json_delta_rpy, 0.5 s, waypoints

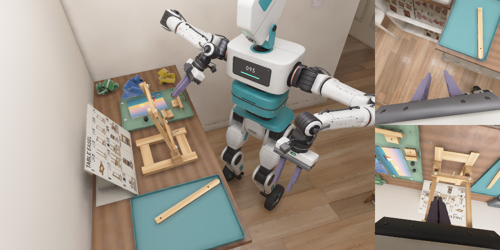R 433 -219 303, 59 -38 -71, 51 86 -3, 3. L 490 381 208, 26 -1 -97, -4 -100 0, 42. Base. Camera 1070 554 1042, -48 -54 -69, -69 72 -9

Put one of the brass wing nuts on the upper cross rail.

{"right": {"position": {"x": 39.6, "y": 51.7, "z": 33.7}, "rotation": {"roll": -26.8, "pitch": 6.4, "yaw": 17.1}, "grip": 0.03}, "left": {"position": {"x": -0.1, "y": -0.1, "z": 0.2}}}
